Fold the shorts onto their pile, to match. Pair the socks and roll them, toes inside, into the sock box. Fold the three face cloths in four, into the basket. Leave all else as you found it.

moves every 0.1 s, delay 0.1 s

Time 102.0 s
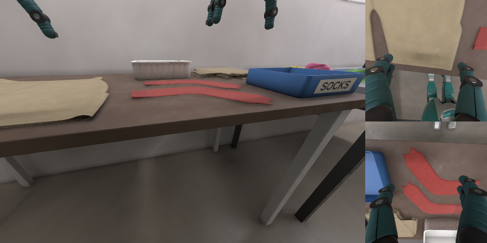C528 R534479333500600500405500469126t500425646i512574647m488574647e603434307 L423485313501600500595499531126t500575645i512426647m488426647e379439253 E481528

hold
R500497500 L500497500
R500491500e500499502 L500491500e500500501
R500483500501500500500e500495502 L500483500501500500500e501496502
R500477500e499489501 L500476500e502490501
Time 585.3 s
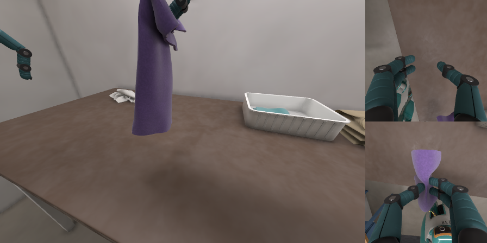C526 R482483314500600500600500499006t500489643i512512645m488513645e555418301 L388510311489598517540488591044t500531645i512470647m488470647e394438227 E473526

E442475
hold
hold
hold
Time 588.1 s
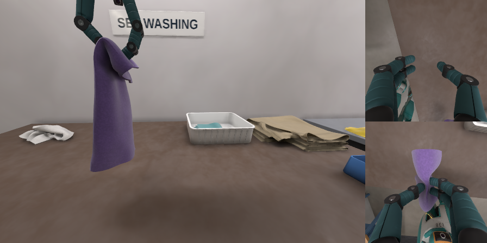C519 R473486318500600500598500520006t500489643i512512645m488513645e550423317 L370512277485598514515488598044t500531645i512470647m488470647e398441198 E458520

R533500530500502499500
R534500532500502499500
R536501534500502500500
R537501534501502500500
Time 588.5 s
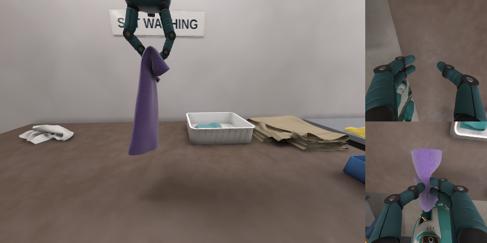C519 R488486331500600500599500517006t500489643i512512645m488513645e564425319 L370512277485598514515488598044t500531645i512470647m488470647e398441198 E458520

R536500533501502500500
R535500534500502500500e525506499
R535501534500502499500
R533500533500502499500
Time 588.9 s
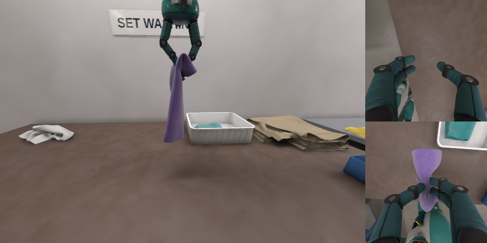C519 R504487346500600500599500514006t500489643i512512645m488513645e575429319 L370513277485598514515488598044t500531645i512470647m488470647e398441198 E458520

R532502532500502500500
R532501532501503500500
R533500534
R534500537500502500500
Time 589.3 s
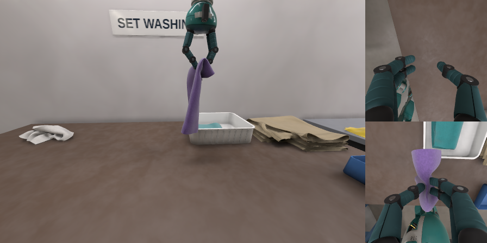C519 R518487360500600500599500511006t500489643i512512645m488513645e582433319 L370513277485598514515489598044t500531645i512470647m488470647e398441198 E458520

R536502539500502500500e505505501
R536503540501502499500e501505502
R535502539501502499500e498506503
R533502536500503500500e494505504
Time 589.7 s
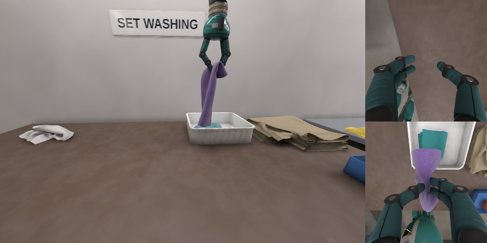C519 R534488376500600500600500508006t500489643i512512645m488513646e582435320 L370513277485598514515489598044t500531645i512470647m488470647e398441198 E458520

R530503533
R525503527501502499500
R521503521501502499500
R517505516
